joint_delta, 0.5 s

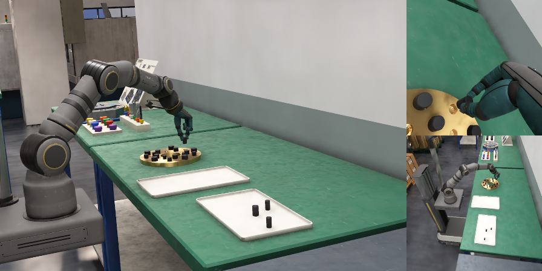R joints -20 40 20 70 -29 37 25, 565 327 62, 0 0 -100, 91 42 0, 3, tips 13 28 105, 13 51 106, 5 37 55. Torso joints 476. Base. Camera -62 -1412 441, 37 91 -20, 92 -38 -5

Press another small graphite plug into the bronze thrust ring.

R500501497509498489504497t501508498i501491498m500500500
